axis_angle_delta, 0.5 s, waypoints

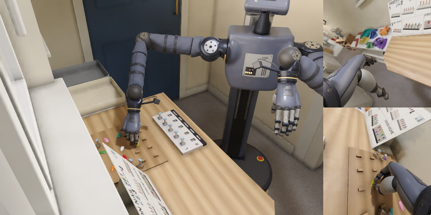R 461 -519 32, 3 0 -100, 100 7 3, 0, tips 15 37 124, 16 56 125, 6 44 74, -10 40 66, -22 39 59. L 527 24 276, 0 0 -100, -100 0 0, 96, tips 15 12 123, 21 -106 124, 4 -106 125, -13 -107 122, -28 -104 102. Base. Camera 1306 -228 873, -79 -16 -59, -18 98 -2

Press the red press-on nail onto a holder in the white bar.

right position: 0.0 0.0 -0.4; rotation: -0.25 -0.42 0.87 0.3; thumb: 0.0 0.0 0.0; index: 0.0 0.0 0.0; ring: 0.0 0.0 -0.1; little: 0.0 0.0 0.0
left position: 0.0 0.0 0.0
